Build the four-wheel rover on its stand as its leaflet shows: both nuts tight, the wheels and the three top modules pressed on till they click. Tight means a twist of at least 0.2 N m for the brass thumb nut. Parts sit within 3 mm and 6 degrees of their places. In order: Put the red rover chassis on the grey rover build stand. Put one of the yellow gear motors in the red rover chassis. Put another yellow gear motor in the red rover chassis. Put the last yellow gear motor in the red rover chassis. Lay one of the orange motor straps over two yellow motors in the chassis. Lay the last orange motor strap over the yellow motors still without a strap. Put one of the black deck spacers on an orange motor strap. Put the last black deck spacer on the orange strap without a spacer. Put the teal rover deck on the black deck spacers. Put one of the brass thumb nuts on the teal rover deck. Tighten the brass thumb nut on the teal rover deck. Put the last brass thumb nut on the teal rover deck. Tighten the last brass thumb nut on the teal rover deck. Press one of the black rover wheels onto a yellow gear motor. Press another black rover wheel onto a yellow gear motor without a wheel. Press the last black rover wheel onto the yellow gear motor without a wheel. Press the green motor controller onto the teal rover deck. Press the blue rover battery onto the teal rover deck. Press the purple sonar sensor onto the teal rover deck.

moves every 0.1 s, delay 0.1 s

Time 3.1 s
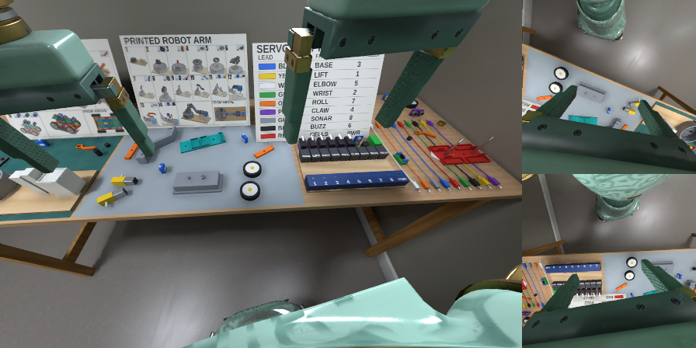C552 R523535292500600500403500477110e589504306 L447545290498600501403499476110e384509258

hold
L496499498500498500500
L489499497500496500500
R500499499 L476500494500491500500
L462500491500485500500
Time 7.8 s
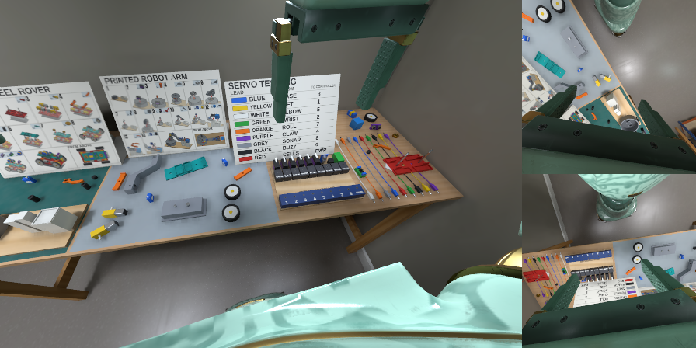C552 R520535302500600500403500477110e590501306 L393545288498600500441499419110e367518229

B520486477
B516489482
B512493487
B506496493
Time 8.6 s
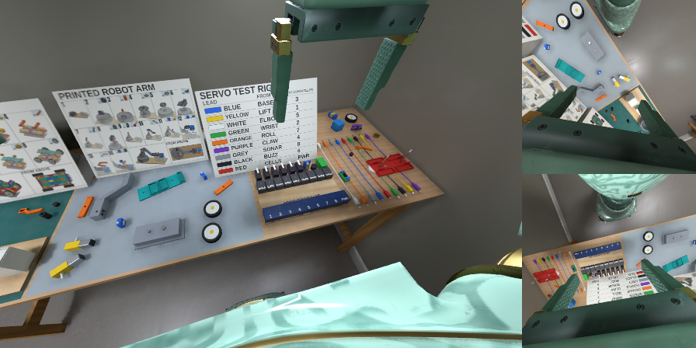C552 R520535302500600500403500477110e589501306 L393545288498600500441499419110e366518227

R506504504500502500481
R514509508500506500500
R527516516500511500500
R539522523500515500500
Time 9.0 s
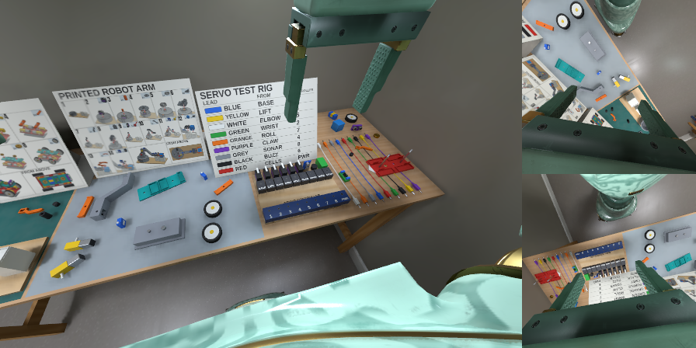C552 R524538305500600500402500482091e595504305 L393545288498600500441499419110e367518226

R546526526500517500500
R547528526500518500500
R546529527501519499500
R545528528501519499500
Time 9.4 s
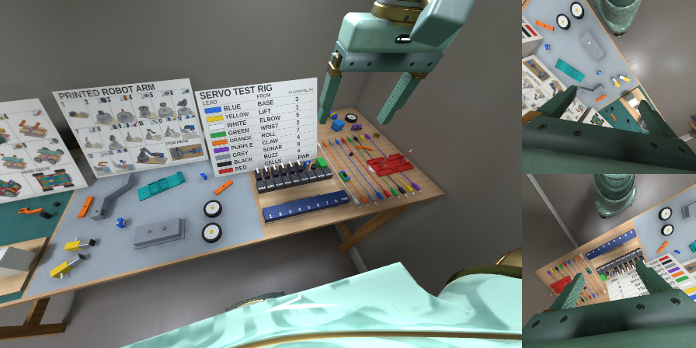C552 R543549316499600500400499508091e612515297 L393545288498600500441499419110e366518226

R546528528500519499500
R547529528500519500500
R547529527501519500500
R547529527501519499500
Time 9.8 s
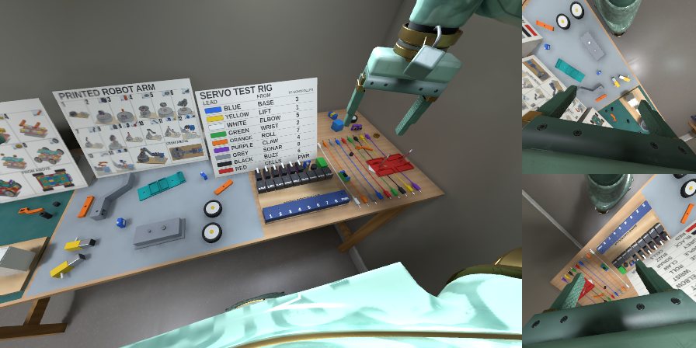C552 R563562328499600499406499535091e622526288 L393545288498600500441499419110e366518226

R546529527501519499500
R545530528501519499500
R545530529501519499500
R546529529501519499500
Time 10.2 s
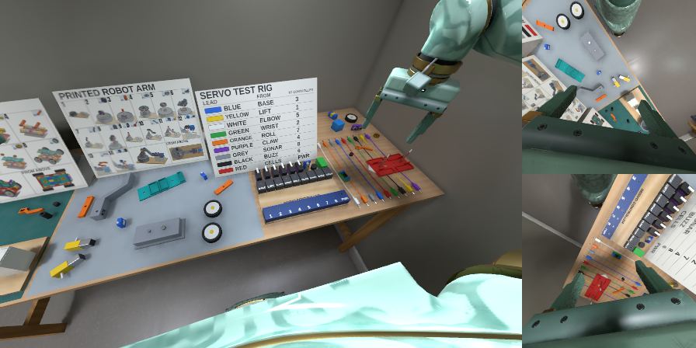C552 R582574339499600500420499559091e626532283 L393545288498600500441499419110e366518226

R546529528501519499500
R547529528501519499500
R548529529501519499500
R548530529501519500500
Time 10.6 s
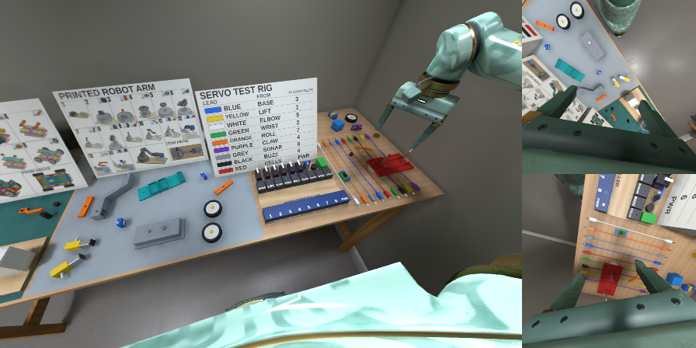C552 R602587351500600500439500579091e626535284 L393545288498600500441499419110e366518226

R548531529501518500500
R547530528501518499500
R542527526501517499500
R536526522501515499500
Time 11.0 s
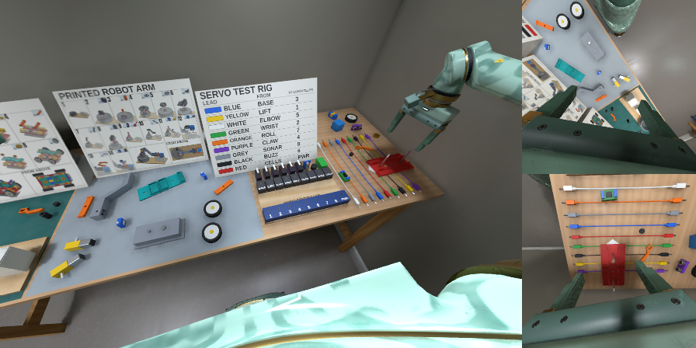C552 R621600363500600500462500593091e621538292 L393545288498600500441499419110e366518226

R524530515501510499500
R512535509501505499500
R504540504
R501541501
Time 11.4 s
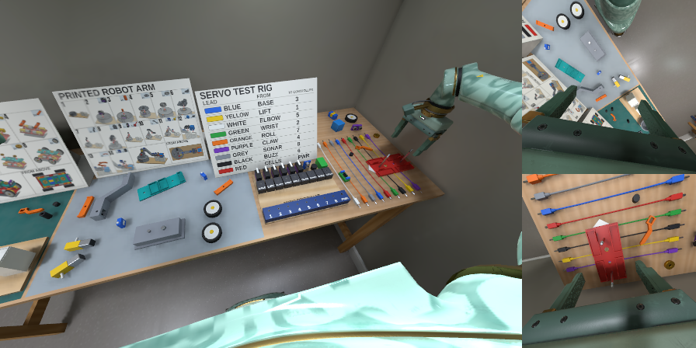C552 R630614368500600499474500597091e614545300 L393545288498600500441499419110e366518226

R499531501
R499517501
R499506500
hold
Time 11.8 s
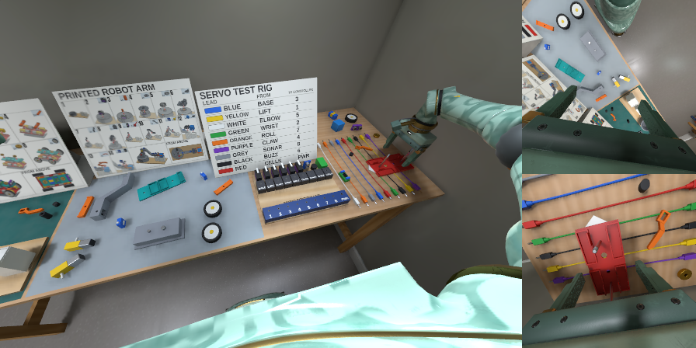C552 R630625368500600500474500597091e612550301 L393545288498600500441499419110e366518226

hold
hold
R500500500
R501501498
R503502496500501500500
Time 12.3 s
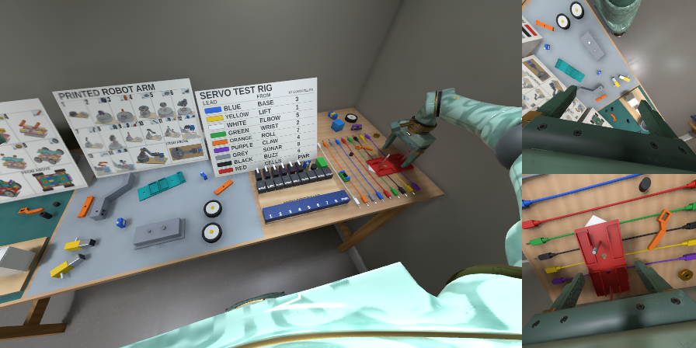C552 R630626368500600500474500597091e612550301 L393545288498600500441499419110e366518226

R503507496
R501515498
R500519500
R500517500
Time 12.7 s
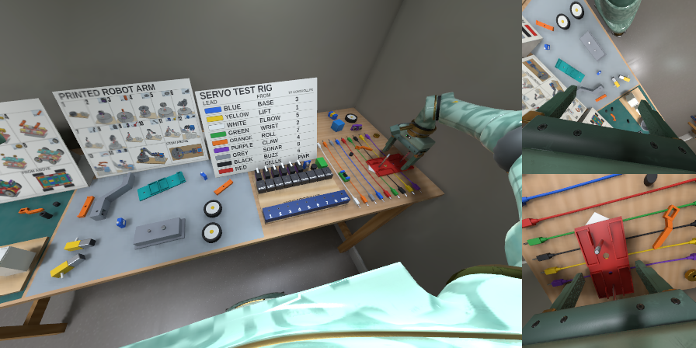C552 R631630367500600500475500597091e611553302 L393545288498600500441499419110e366518226

R500513500
R500509499
R500505499
R500502499
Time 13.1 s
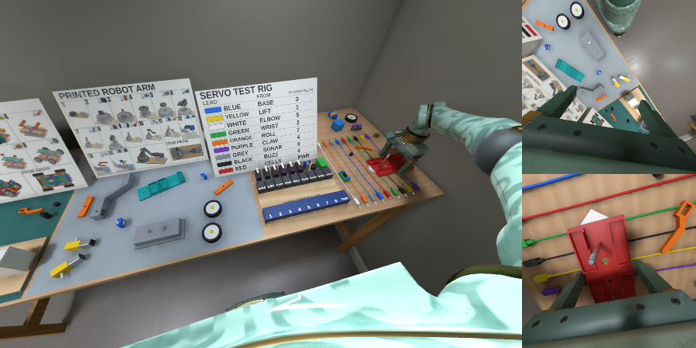C552 R631635367500600500475500597091e609555303 L393545288498600500441499419110e366518226

hold
hold
R500499500500500500483
hold
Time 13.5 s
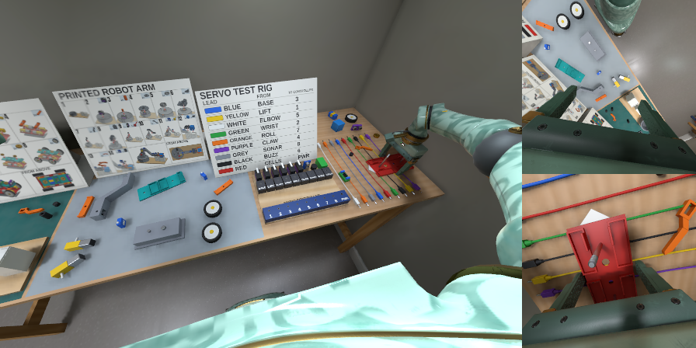C552 R631636367500600500475500597091e609556302 L393545288498600500441499419110e366518226

hold
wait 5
R501499499
hold
hold
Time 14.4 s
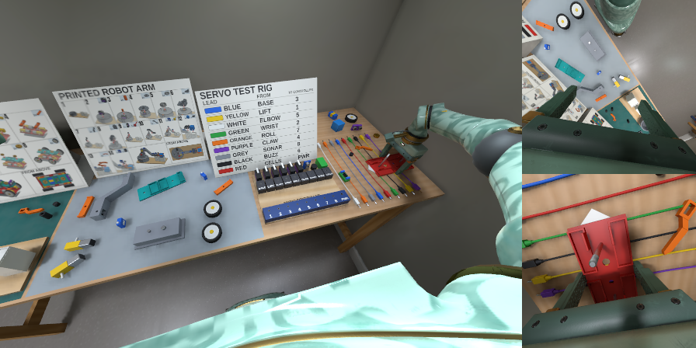C552 R631636367500600500475500597083e609556302 L393545288498600500441499419110e366518226

hold
R500491499
R500481499
R500466499
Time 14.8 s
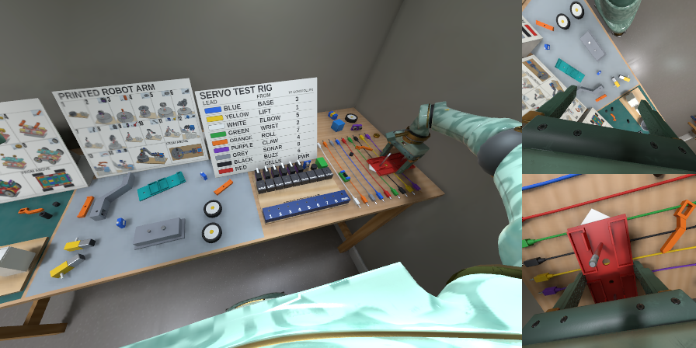C552 R631632367500600500475500597083e611553301 L393545288498600500441499419110e366518226

R498454497e517470487
R492452486500500500500e526469476
R483458473
R470469464
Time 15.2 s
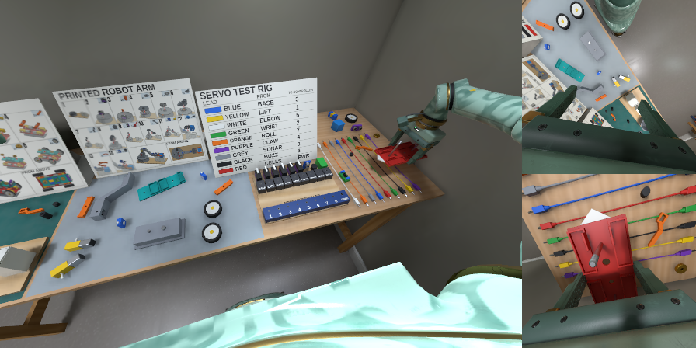C552 R628614361501600501475499597083e622542291 L393545288498600500441499419110e366518226

R458479462
R450487467
R446490473
R445492476
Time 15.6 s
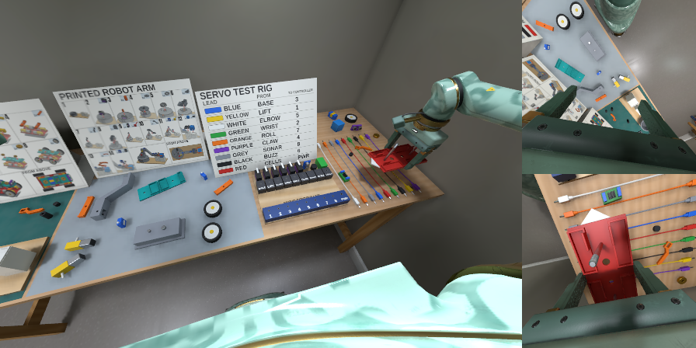C552 R608607348501600501475499597083e629540279 L393545288498600500441499419110e366518226

R445493475
R445492474
R445491474
R447491476
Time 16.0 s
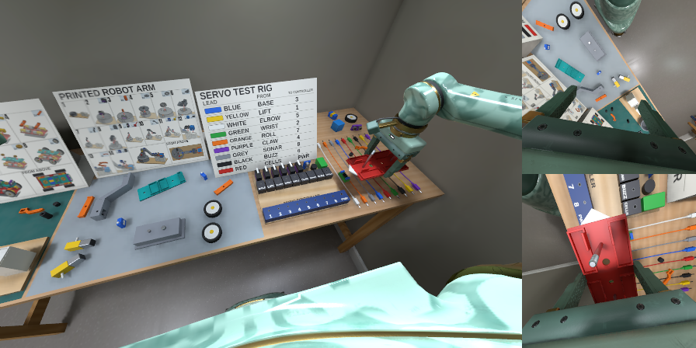C552 R585604337501600501475499597083e628540281 L393545288498600500441499419110e366518226

R451492480
R463495485
R476497491
R488499495e497495506
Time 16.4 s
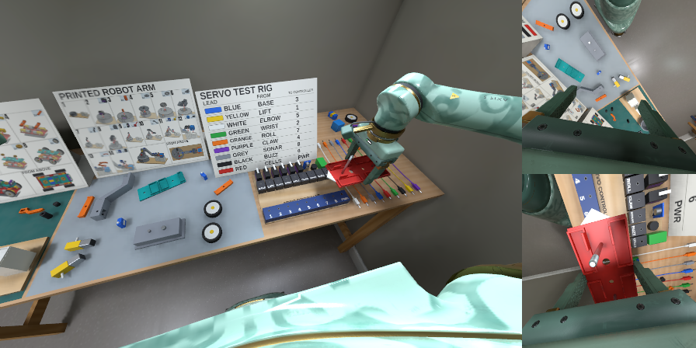C552 R569602331501600501475500597083e625539286 L393545288498600500441499419110e366518226

Re499496502
hold
hold
hold
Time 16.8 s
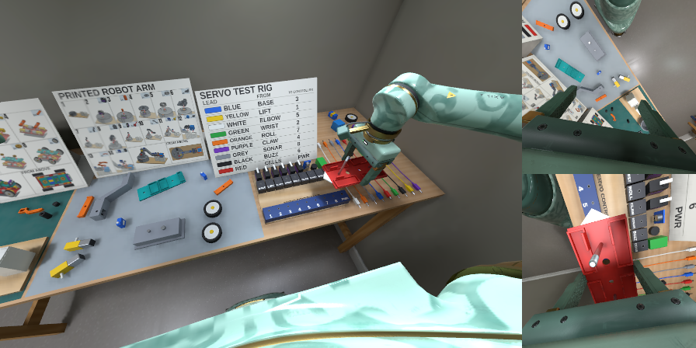C552 R568601330501600500475500597083e625538287 L393545288498600500441499419110e366518226

B500506500
B501517500
B501528501
B501538501
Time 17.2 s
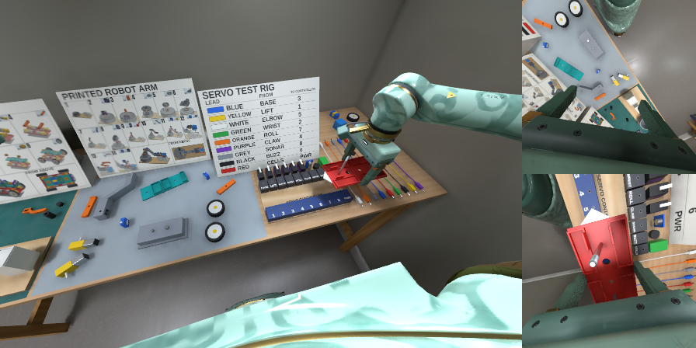C552 R568602330500600500475500597083e624538286 L393545288498600500441498419110e366518226

B501545501
B501549501
B501551502
B501550502
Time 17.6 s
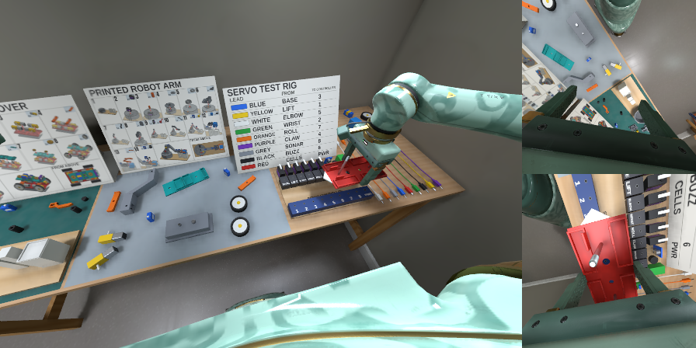C552 R568602330500600500475500597083e624538287 L393545288498600500441499419110e366518226

B501545501
B501537501
B501527501
B500515500
